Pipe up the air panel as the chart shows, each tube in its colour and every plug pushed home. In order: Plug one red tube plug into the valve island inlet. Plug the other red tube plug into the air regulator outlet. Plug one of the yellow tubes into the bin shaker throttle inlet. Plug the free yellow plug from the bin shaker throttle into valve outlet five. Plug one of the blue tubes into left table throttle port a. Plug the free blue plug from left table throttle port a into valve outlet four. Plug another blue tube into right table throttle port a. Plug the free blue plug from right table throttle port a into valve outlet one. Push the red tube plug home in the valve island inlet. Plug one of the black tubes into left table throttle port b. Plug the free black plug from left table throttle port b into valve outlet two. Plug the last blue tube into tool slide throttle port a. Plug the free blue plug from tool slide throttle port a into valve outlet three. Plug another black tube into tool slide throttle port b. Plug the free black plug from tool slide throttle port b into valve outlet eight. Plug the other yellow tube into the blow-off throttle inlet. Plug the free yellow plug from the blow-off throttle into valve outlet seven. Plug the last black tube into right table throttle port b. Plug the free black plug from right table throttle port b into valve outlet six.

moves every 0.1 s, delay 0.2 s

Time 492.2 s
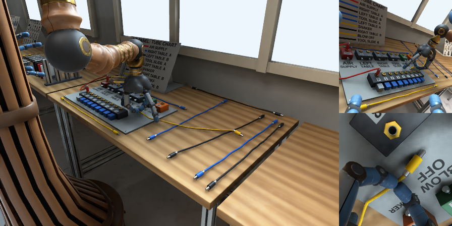C527 R467617498499600500570500572000t500491666i622500674m500509666r380500674e440529400 L337564543598498518504405468196t500610679i610500679m500391679r391500679e287495455

R500484501
R500482501
R499480501
R499482501e503499499
R499486501
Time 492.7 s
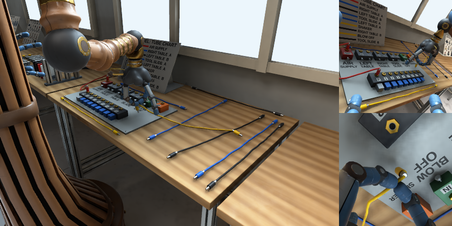C527 R467608498500600500570500571000t500491666i621500674m500509666r380500674e440529399 L337564543598498518504405468196t500610679i610500679m500391679r391500679e287495455

R499491501
hold
hold
hold
hold
